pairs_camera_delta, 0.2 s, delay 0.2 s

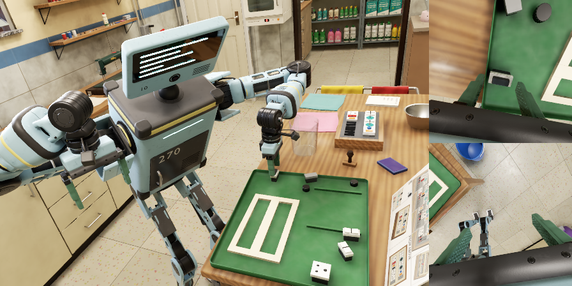R -264 113 762, 16 86 48, -77 41 -49, 110. L 228 94 1217, 17 87 46, -42 49 -77, 58. Base. Camera 757, -16 -86 -48

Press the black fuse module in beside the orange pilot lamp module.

R: position x=+0 y=+0 z=+0 | L: position x=+3 y=+16 z=+9 rotation rx=+0.2 ry=+0.0 rz=+0.5 | base forward=+0 left=+0 turn_left=+0.0
